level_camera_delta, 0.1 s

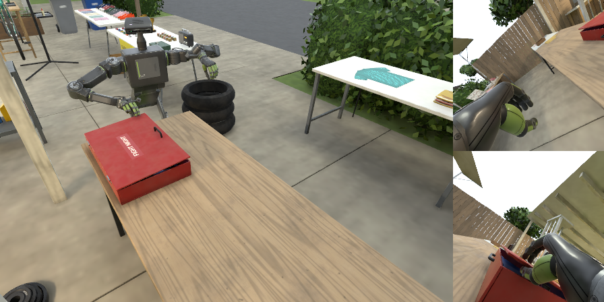R -524 777 1447, 54 46 -71, 24 -89 -40, 13, tips 15 33 125, 23 61 125, 6 61 125, -10 41 66, -22 39 59. L -108 685 1821, 21 94 -27, -58 34 74, 24, tips 15 -27 125, 21 -66 125, 4 -66 125, -12 -67 122, -28 -68 110. Base. Camera 890, 0 58 81, 100 0 0

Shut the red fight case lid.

R499501502500500500497t501502499i500500500m500500500r500500499l500500500 L500500500500500500499t500500500i500500499m500500500r500500500l500500500
